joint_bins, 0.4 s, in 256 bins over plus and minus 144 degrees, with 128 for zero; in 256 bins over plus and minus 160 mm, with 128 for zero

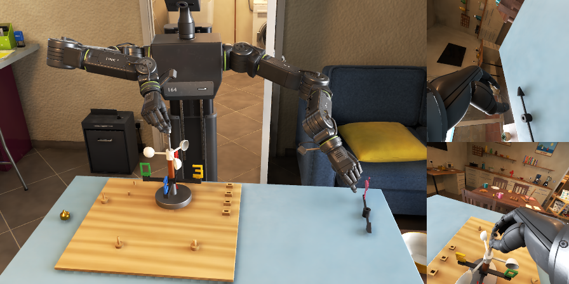R joints 114 43 -106 127 51 -65 121, 511 -52 277, 24 44 -87, 96 -25 13, 14, tips 13 26 104, 19 53 105, 5 53 105, -8 35 48, -18 35 44. L joints 68 57 -70 76 34 -62 29, 644 479 135, 4 47 -88, -98 -13 -11, 22, tips 12 -15 105, 12 -63 105, 5 -37 62, -8 -34 56, -18 -33 50. Torso joints 722. Base. Camera 1603 70 797, -88 1 -47, 3 100 -2

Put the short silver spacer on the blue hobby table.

128 128 128 128 128 128 128 0 128 128 128 128 128 128 128 128 128 128 128 128 128 128 128 128 128 128 128 128 128 128 69 128 128 128 128 128 128 128 128 128 128 128 128 128 128 128 128 128 128 128
